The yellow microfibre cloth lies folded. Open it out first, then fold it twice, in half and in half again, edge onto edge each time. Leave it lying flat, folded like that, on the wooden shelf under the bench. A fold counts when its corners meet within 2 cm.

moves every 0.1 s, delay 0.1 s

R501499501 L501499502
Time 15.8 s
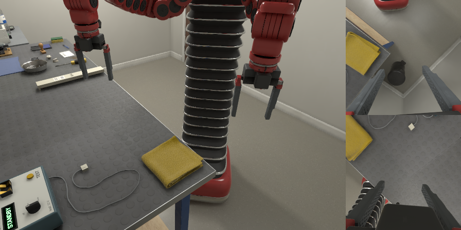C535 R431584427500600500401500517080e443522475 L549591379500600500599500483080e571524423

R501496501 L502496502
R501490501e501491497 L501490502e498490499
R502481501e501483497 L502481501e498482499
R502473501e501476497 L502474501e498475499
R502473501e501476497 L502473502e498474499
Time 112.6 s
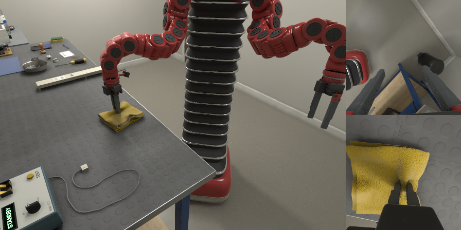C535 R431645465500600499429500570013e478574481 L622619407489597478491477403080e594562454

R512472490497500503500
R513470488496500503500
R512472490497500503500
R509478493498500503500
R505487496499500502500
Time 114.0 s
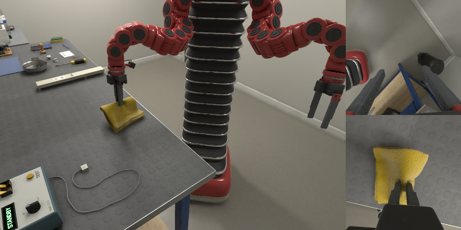C535 R437631459494600494429499570012e488567476 L622618407489597478491477403080e594562454

R493483494497492503500
R490476490497488505500
R487468487496484507500
R487464484495482508500
R494465482495480508500
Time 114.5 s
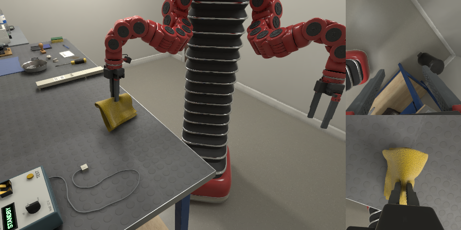C535 R432620455487598487418497556012e488563474 L622618407489597478491477403080e594562454

R503469480496480507500
R518476478497479506500
R531483475498478505500
R544490473498477504500
R552493472499477503500
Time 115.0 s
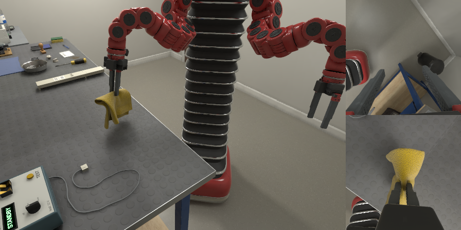C535 R438611446484596479405491531011e493559472 L622618407490597478491477403080e594562454

R556495472499477503500
R557496472500477503500
R557497471499477502500
R557496472499477502500
R558496474499477502500
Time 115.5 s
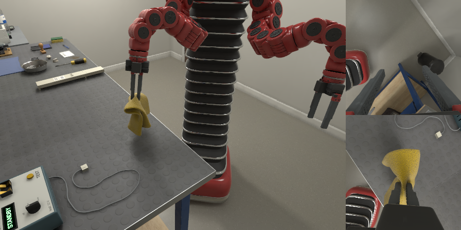C535 R464610431489595472401487495011e514558471 L622619407489597478491477403080e594562454

R559497477499477502500
R560498483500477502500
R561499489500477502500
R562500497500478502500
R563501502500478502500
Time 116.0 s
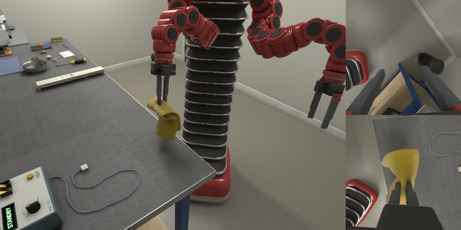C535 R488609424494595470408483465011e527557474 L622619407489597478491477403080e594562454

R563502506500478501500
R562504507500478501500
R560509507499480501492e527511523
R558516508499482500500e523516525
R555524510499485500500e519522528
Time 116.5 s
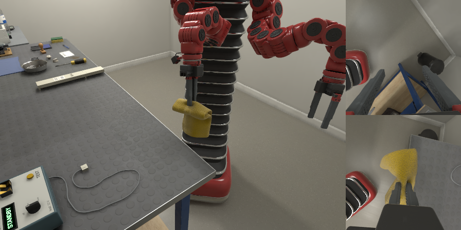C535 R515611425502595468423481439010e542559483 L623619407489597478491477403080e594562454

R552530511498486499500e515523529
R546531510498488499500e512521528
R540528509498490499500e508520523
R530522508499493499500e504518517
R521514505499495499500e501514511
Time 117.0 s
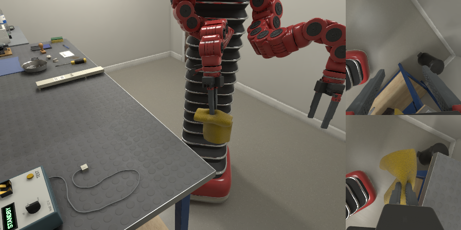C535 R537624428508594468435480426010e549568495 L623619407489597478491477403080e594562454

R510507504499497499500
hold
hold
R499499501500499500500
hold
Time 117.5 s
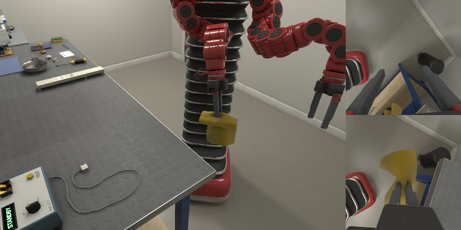C535 R541627429510594467437480425010e550571498 L623619407489597478491477403080e594562454

hold
hold
R499499502500499500500
hold
R500500502 L499500501
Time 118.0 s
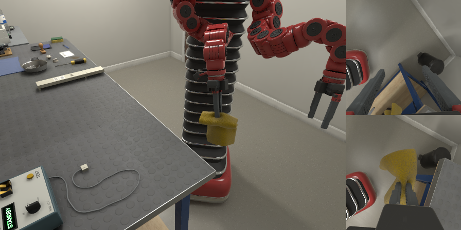C535 R541627429510594467438480424010e550571498 L623619407489597478491477403080e594562454

R500503501e500504499 L499503501e500505499
R500507501e500509499 L499507501e500509499
R499511501e500513498 L500511502e500513499
R499514501e499517499 L499514501e500516499
R499519501e499520499 L500518501e500520500
